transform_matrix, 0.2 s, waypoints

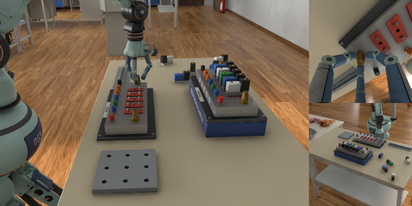R 398 230 897, 0 -1 -100, -96 -27 0, 28, tips 0 -22 147, 19 11 146, -19 11 146. Base. Camera 381 -812 1294, 7 89 -44, 100 -9 -2
matrix: 0.266 -0.964 -0.002 0.398 -0.964 -0.266 -0.007 0.230 0.007 0.004 -1.000 0.897; gripper: 0.028; thumb: 0.000 -0.022 0.147; index: 0.019 0.011 0.146; middle: -0.019 0.011 0.146
base: 0.000 0.000 0.000

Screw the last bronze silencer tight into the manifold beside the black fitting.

matrix: 0.357 -0.934 -0.002 0.398 -0.934 -0.357 -0.008 0.230 0.007 0.004 -1.000 0.897; gripper: 0.029; thumb: 0.000 -0.023 0.147
